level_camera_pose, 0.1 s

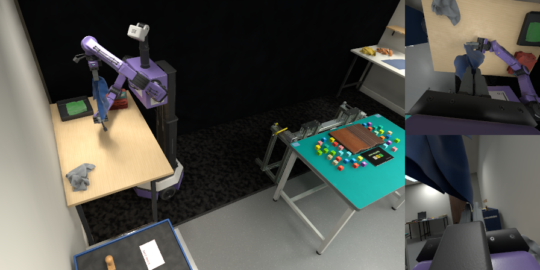R -581 1153 1429, 36 -51 -78, -91 0 -42, 8. L -575 855 1461, 0 100 0, -37 0 93, 8. Base. Camera 2219, 5 65 76, 100 -8 0
R355788607536449422409500458008 L356714615500600500463500593008 B500500500

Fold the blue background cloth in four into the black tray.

R355788607536449422409500458000 L356714615500600500463500593004
